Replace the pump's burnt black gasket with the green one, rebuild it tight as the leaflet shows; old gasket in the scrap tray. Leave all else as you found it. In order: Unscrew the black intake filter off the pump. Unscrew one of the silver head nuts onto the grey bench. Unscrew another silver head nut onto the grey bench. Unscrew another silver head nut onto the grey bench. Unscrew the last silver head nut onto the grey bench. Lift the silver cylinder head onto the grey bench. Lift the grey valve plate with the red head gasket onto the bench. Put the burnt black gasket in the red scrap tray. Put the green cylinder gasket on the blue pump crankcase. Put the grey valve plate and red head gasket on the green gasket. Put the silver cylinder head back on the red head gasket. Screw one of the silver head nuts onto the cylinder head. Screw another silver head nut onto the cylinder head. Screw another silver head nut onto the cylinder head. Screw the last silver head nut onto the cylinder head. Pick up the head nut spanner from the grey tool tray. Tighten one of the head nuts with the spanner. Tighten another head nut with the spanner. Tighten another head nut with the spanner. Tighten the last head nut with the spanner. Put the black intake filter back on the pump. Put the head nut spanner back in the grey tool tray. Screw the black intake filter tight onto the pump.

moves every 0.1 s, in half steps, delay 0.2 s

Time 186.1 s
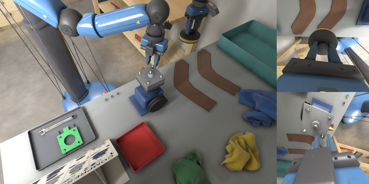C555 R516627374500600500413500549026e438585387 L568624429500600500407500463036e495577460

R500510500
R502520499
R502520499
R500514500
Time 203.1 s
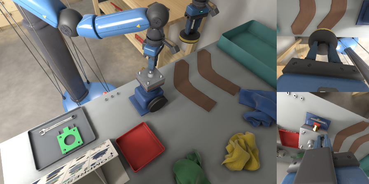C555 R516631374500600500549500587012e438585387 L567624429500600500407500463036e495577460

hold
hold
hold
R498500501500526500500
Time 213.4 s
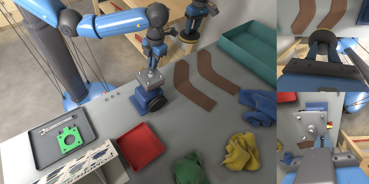C555 R516630374500600500422501562012e438585387 L567624428500600500407500463036e495577460

R497498502500390500500
R497498502500388500500
R497498502499388503500
R497498502498388501500
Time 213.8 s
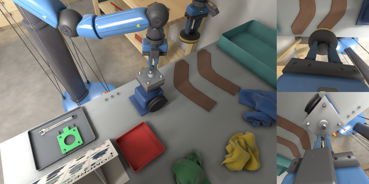C555 R516630374501600500402501482012e438585387 L568624428500600500407500463036e495577460

R496498501500388500500
R496498501500390500500
R496498501498390501500
R496498501498388501500
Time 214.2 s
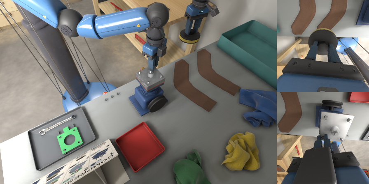C555 R516630374501600500450501413012e438585387 L568624429500600500407500463036e495577460

R496498501499388503500
R496498501499388503500
R494498499498388501500
R494498499500390500500
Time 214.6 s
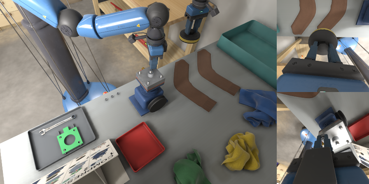C555 R516630374500600500533500406012e438585387 L568624429500600500407500463036e495577460

R494498499498390501500
R494498499498388501500
R496498498500388500500
R496498498500390500500
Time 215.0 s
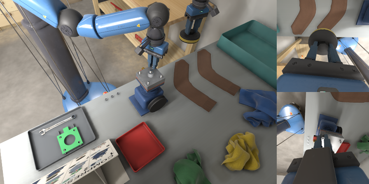C555 R516630374500600500593500463012e438585387 L568624429500600500407500463036e495577460

R496498498498390501500
R496498498498388501500
R496494498500388500500
R497494499500416500500
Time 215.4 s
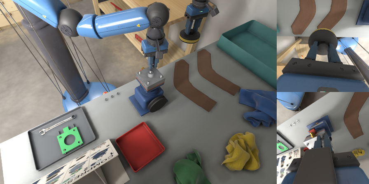C555 R516630374500600500588500547012e438585387 L567624429500600500407500463036e495577460

R497496499500460500500
hold
hold
R499484498
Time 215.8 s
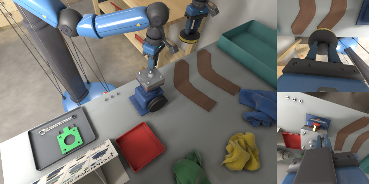C555 R516629374500600500555500584012e438585387 L567624428500600500407500463036e495577460

R494470499500506500500
R471472493499532498500
R445486488499560498500
R430498484501580490500
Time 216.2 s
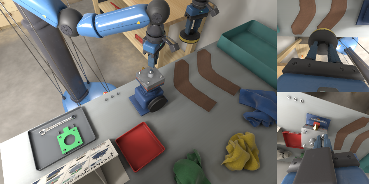C555 R515625374501600500559500580012e436587387 L568624429500600500407500463036e495577460

R425508480502592482500
R423518481503596483500
R427528483506596491500
R434542486510596501500
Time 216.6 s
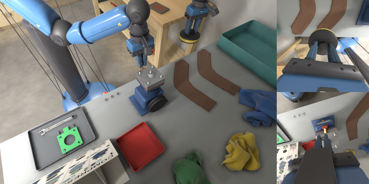C555 R499626370510599498595491530012e420601387 L567624428500600500407500463036e495577460

R439552487510594508500
R439560487509594513500
R440564489510596515500
R443566490507596510500
